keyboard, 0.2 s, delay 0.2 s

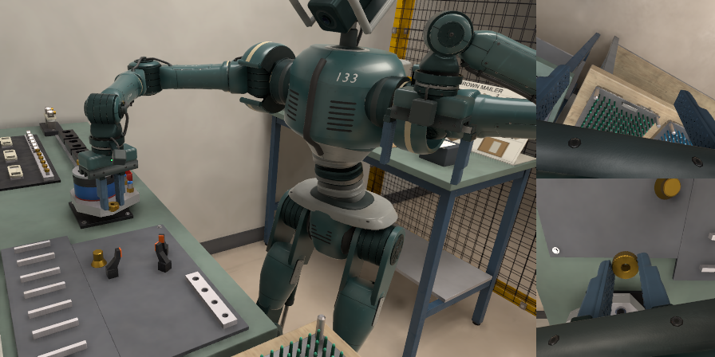R -318 431 867, 0 100 0, -68 0 -73, 26. L 264 234 668, 0 100 0, 77 0 -64, 110. Base. Camera 536, 2 38 93, 100 -6 0

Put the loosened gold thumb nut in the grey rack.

R> d18 f18 s23 e18 x26
